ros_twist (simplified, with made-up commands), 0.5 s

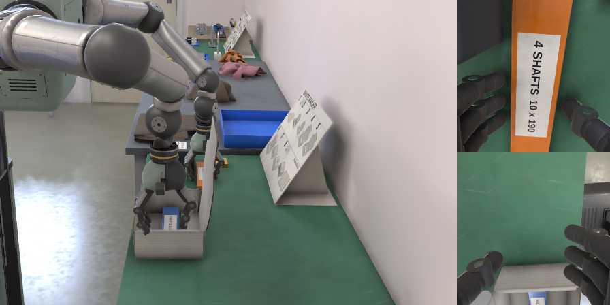R 357 -250 168, 1 0 -100, -100 -1 -1, 61, tips 0 -40 144, 23 38 146, 0 39 147, -23 38 146. L 464 389 17, 0 0 -100, 100 -2 0, 56, tips 0 38 145, 23 -37 146, 0 -36 146, -23 -36 146. Base. Camera 392 -1400 758, 8 93 -35, 100 -7 4

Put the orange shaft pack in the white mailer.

right_twist: {linear: {x: 0.000, y: 0.000, z: 0.000}, angular: {x: 0.00, y: 0.00, z: 0.00}}
right_gripper: {position: 0.061}
right_thumb: {thumb_x: 0.000, thumb_y: 0.000, thumb_z: 0.000}
right_index: {index_x: 0.000, index_y: 0.000, index_z: 0.000}
right_middle: {middle_x: 0.000, middle_y: 0.000, middle_z: 0.000}
right_ring: {ring_x: 0.000, ring_y: 0.000, ring_z: 0.000}
left_twist: {linear: {x: 0.000, y: 0.000, z: 0.000}, angular: {x: 0.00, y: 0.00, z: 0.00}}
left_gripper: {position: 0.031}
left_thumb: {thumb_x: 0.000, thumb_y: -0.010, thumb_z: 0.000}
left_index: {index_x: 0.000, index_y: 0.011, index_z: 0.000}
left_middle: {middle_x: 0.000, middle_y: 0.010, middle_z: 0.000}
left_ring: {ring_x: 0.000, ring_y: 0.009, ring_z: 0.000}
cmd_vel: {linear: {x: 0.000, y: 0.000}, angular: {z: 0.000}}
